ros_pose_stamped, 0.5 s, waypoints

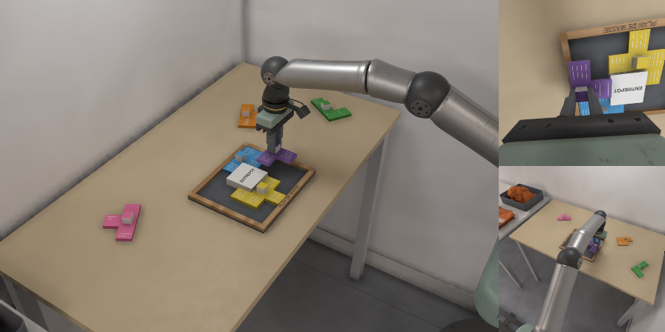R 729 90 68, 0 0 -100, 3 100 0, 21. Base. Camera 126 1115 965, 43 -64 -63, -83 -55 -1
pose: {position: {x: 0.7286, y: 0.0900, z: 0.0682}, orientation: {x: -0.014, y: -1.000, z: 0.001, w: 0.001}}
gripper: {position: 0.0207}
base: {forward: 0.0000, left: 0.0000, turn_left: 0.000}

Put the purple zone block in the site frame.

pose: {position: {x: 0.7285, y: 0.0929, z: 0.0487}, orientation: {x: -0.009, y: -1.000, z: 0.000, w: 0.000}}
gripper: {position: 0.0000}
base: {forward: 0.0000, left: 0.0005, turn_left: 0.000}
